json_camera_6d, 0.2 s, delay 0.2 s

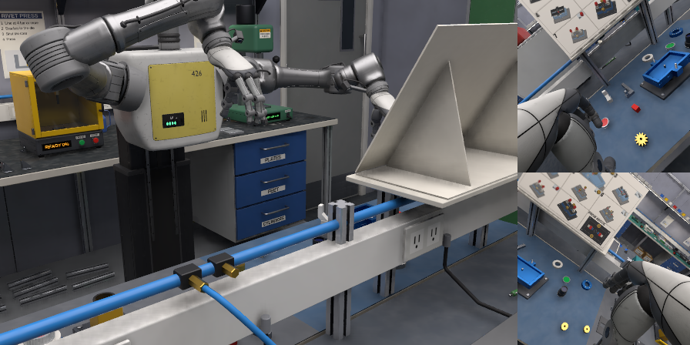R -34 -125 1123, 1 96 27, 62 21 -76, 104, tips 9 -10 133, 25 112 135, 7 113 135, -11 113 131. L 361 -78 1469, 1 96 28, -50 -23 84, 31, tips 14 -17 124, 16 -82 124, 7 -47 80, -11 -44 71. Camera 501, -2 -96 -27
{"right": {"position": [-0.034, -0.125, 1.123], "rotation": [0.786, -0.180, 0.592, 0.618, 0.206, -0.758], "gripper": 0.104, "thumb": [0.009, -0.010, 0.133], "index": [0.025, 0.112, 0.135], "middle": [0.007, 0.113, 0.135], "ring": [-0.011, 0.113, 0.131]}, "left": {"position": [0.361, -0.078, 1.469], "rotation": [-0.867, 0.150, -0.475, -0.498, -0.233, 0.835], "gripper": 0.031, "thumb": [0.014, -0.017, 0.124], "index": [0.016, -0.082, 0.124], "middle": [0.007, -0.047, 0.080], "ring": [-0.011, -0.044, 0.071]}}

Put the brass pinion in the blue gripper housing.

{"right": {"position": [-0.035, -0.125, 1.122], "rotation": [0.787, -0.180, 0.591, 0.617, 0.207, -0.759], "gripper": 0.104, "thumb": [0.009, -0.010, 0.133], "index": [0.025, 0.112, 0.135], "middle": [0.007, 0.113, 0.135], "ring": [-0.011, 0.113, 0.131]}, "left": {"position": [0.355, 0.015, 1.459], "rotation": [-0.902, 0.131, -0.413, -0.433, -0.243, 0.868], "gripper": 0.029, "thumb": [0.014, -0.020, 0.122], "index": [0.016, -0.081, 0.124], "middle": [0.007, -0.047, 0.081], "ring": [-0.010, -0.044, 0.071]}}
